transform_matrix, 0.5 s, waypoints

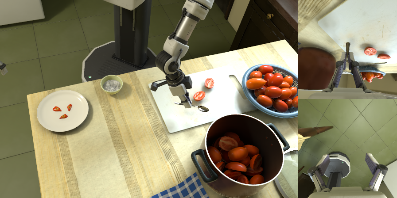R 679 -248 26, 0 0 -100, 0 -100 0, 96. L 497 556 91, -7 48 -88, -96 -26 -6, 6. Camera 1168 637 1001, -55 -20 -81, -43 90 7
right matrix: 1.000 0.000 -0.001 0.679 0.000 -1.000 -0.002 -0.248 -0.001 0.002 -1.000 0.026; gripper: 0.096
left matrix: 0.260 -0.963 -0.071 0.497 -0.840 -0.262 0.475 0.556 -0.476 -0.064 -0.877 0.091; gripper: 0.006

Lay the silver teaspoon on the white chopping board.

right matrix: 1.000 0.000 -0.001 0.679 0.000 -1.000 0.000 -0.248 -0.001 0.000 -1.000 0.026
left matrix: 0.221 -0.963 -0.155 0.488 -0.788 -0.270 0.553 0.548 -0.574 0.000 -0.819 0.029; gripper: 0.000
